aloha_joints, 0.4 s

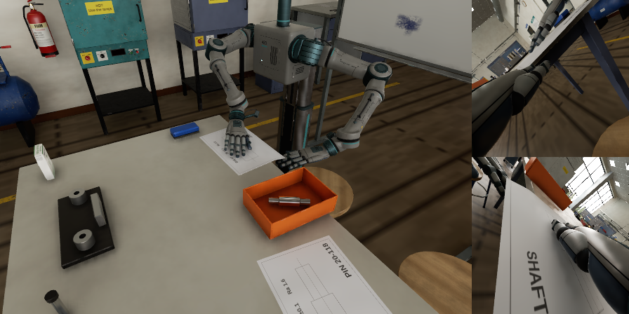R joints 90 -9 65 69 34 30 -124, 543 290 836, 26 20 -95, 54 78 31, 26, tips 51 104 75, 27 141 92, 4 150 97, -17 142 93, -40 120 81. L joints 109 119 49 99 -26 -46 -74, 393 479 793, 31 -17 -94, -81 46 -35, 25, tips 56 -104 74, 27 -140 92, 5 -149 97, -18 -142 92, -39 -120 81. Torso joints 773. Camera 1102 1032 1492, -48 -65 -59, -80 60 -2
[1.899, 2.075, 0.857, 1.730, -0.460, -0.805, -1.293, 0.27, 0.056, -0.104, 0.074, 0.027, -0.140, 0.092, 0.005, -0.149, 0.097, -0.018, -0.142, 0.092, -0.039, -0.120, 0.081, 1.571, -0.162, 1.138, 1.211, 0.597, 0.526, -2.159, 0.28, 0.051, 0.104, 0.075, 0.027, 0.141, 0.092, 0.004, 0.150, 0.097, -0.017, 0.142, 0.093, -0.040, 0.120, 0.081, 0.773]

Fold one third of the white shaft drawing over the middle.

[1.902, 2.072, 0.853, 1.727, -0.458, -0.805, -1.295, 0.28, 0.056, -0.104, 0.074, 0.026, -0.140, 0.092, 0.004, -0.149, 0.097, -0.018, -0.143, 0.092, -0.040, -0.120, 0.081, 1.617, -0.203, 1.135, 1.271, 0.514, 0.769, -2.039, 0.22, 0.055, 0.105, 0.074, 0.029, 0.135, 0.098, 0.005, 0.146, 0.101, -0.018, 0.141, 0.093, -0.040, 0.120, 0.081, 0.773]
